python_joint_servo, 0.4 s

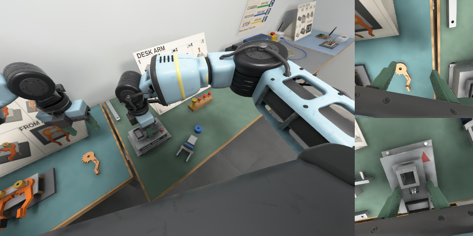R joints 123 5 -102 86 -85 78 -32, 483 40 70, 0 0 -100, -93 -37 0, 52. L joints 130 49 -106 104 96 -82 54, 507 258 110, -1 0 -100, 2 -100 0, 70. Torso joints 389. Base. Head -14 52. Camera 194 -18 483, 60 -15 -79, -24 -97 0
right.servo_j([2.139, 0.084, -1.787, 1.494, -1.476, 1.369, -0.554])
right.gripper.move(0.052)
left.servo_j([2.273, 0.857, -1.847, 1.817, 1.682, -1.429, 0.950])
left.gripper.move(0.070)
torso.move(0.389)
base.move(0.000, 0.000, 0.000)
head.move(-0.244, 0.904)

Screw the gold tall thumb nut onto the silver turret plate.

right.servo_j([2.143, 0.085, -1.785, 1.495, -1.473, 1.372, -0.554])
right.gripper.move(0.065)
